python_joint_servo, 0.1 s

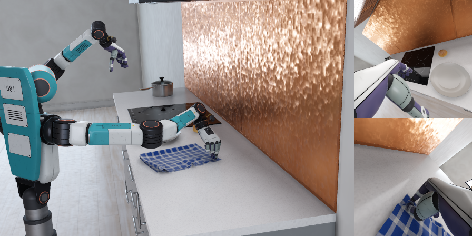R joints 85 57 -71 58 43 -108 106, 548 -600 929, -1 -1 -100, -39 -92 1, 0, tips 15 39 122, 17 56 121, 6 34 79, -9 29 73, -18 31 65. L joints 128 4 -69 61 75 -106 54, 560 -54 1315, 0 0 -100, -100 0 0, 93, tips 15 10 122, 21 -103 119, 4 -105 123, -13 -106 119, -28 -102 98. Torso joints 334. Camera -1074 -1523 1615, 80 55 -26, 56 -83 -5
right.servo_j([1.475, 0.988, -1.240, 1.020, 0.758, -1.887, 1.843])
right.gripper.move(0.000)
right.move_thumb(0.015, 0.039, 0.122)
right.move_index(0.017, 0.056, 0.121)
right.move_middle(0.006, 0.034, 0.079)
right.move_ring(-0.009, 0.029, 0.073)
right.move_little(-0.018, 0.031, 0.065)
left.servo_j([2.227, 0.068, -1.197, 1.057, 1.305, -1.842, 0.936])
left.gripper.move(0.093)
left.move_thumb(0.015, 0.010, 0.122)
left.move_index(0.021, -0.103, 0.119)
left.move_middle(0.004, -0.105, 0.123)
left.move_ring(-0.013, -0.106, 0.119)
left.move_little(-0.028, -0.102, 0.098)
torso.move(0.334)

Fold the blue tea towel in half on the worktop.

right.servo_j([1.472, 1.000, -1.228, 1.016, 0.774, -1.874, 1.834])
right.move_thumb(0.015, 0.034, 0.122)
right.move_index(0.016, 0.062, 0.122)
right.move_middle(0.006, 0.035, 0.082)
right.move_ring(-0.008, 0.029, 0.075)
right.move_little(-0.017, 0.031, 0.067)
left.servo_j([2.227, 0.067, -1.198, 1.057, 1.305, -1.842, 0.936])
